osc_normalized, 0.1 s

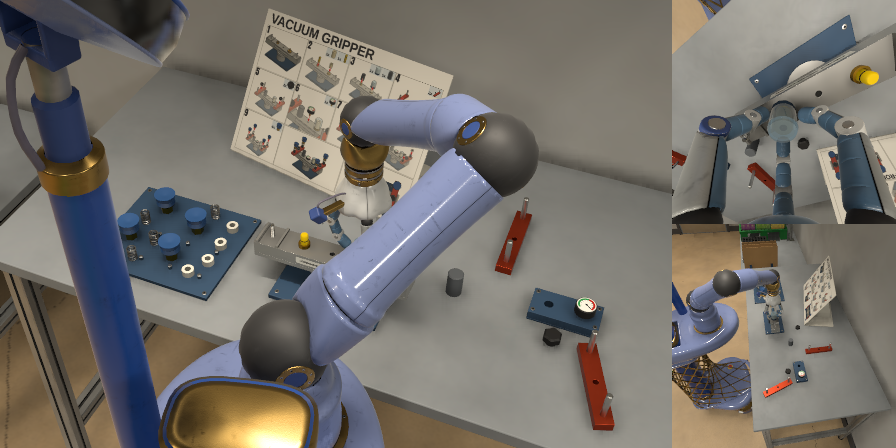R 428 -60 134, -1 -1 -100, 97 25 -1, 39, tips 0 -28 147, 23 14 147, -24 13 147. Base. Camera -602 -137 1145, 73 9 -68, 13 -99 1

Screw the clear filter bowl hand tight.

[0.000, 0.000, 0.000, 0.000, -0.001, 0.176, 0.45, 0.000, 0.000, 0.000, 0.000, 0.000, 0.000, 0.000, 0.000, 0.000, 0.000, 0.000, 0.000]
